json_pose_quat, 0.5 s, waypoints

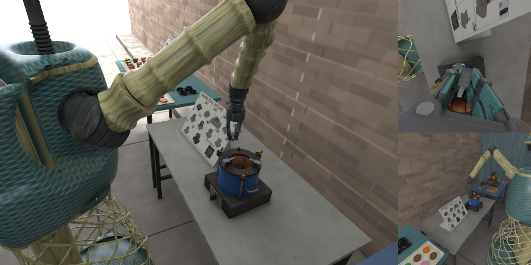R 644 -290 268, 0 0 -100, 68 -74 0, 22. Base. Camera -189 -813 892, 63 56 -54, 68 -74 3
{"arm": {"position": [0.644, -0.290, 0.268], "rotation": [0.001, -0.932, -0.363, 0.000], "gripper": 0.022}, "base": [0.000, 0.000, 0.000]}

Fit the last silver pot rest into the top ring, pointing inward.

{"arm": {"position": [0.637, -0.339, 0.263], "rotation": [-0.001, -0.938, -0.347, 0.000], "gripper": 0.010}}
